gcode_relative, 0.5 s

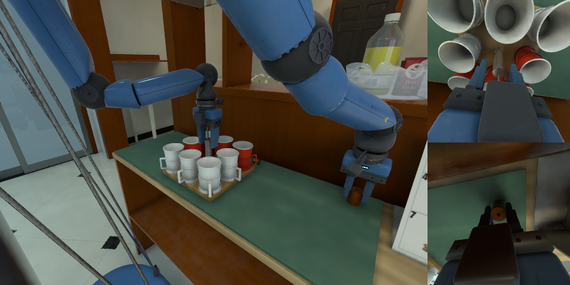R 596 -436 43, 13 0 -99, 1 -100 0, 31. L 449 2 132, 0 0 -100, -1 100 0, 50. Base. Camera -3 -444 393, 68 63 -38, 67 -74 -2

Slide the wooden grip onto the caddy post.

T1 G91 G1 X0.3 Y0.1 Z12.7 A0.0 B0.0 C0.0 S22.5
T2 G91 G1 X-0.3 Y0.5 Z16.0
